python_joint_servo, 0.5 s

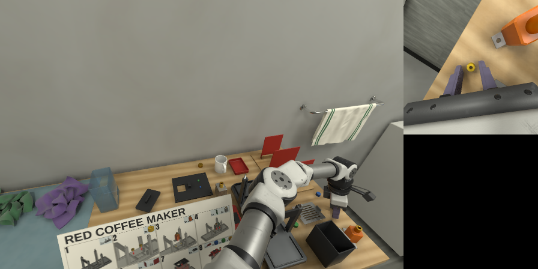R joints 40 86 107 43 68 66 -125, 538 -640 17, -17 -19 -97, -73 68 -1, 32. Torso joints 670. Base. Camera 256 -21 680, 80 -19 -57, -23 -97 0
arm.servo_j([0.692, 1.502, 1.866, 0.753, 1.180, 1.156, -2.177])
arm.gripper.move(0.032)
torso.move(0.670)
base.move(0.000, 0.000, 0.000)

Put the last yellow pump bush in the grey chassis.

arm.gripper.move(0.000)
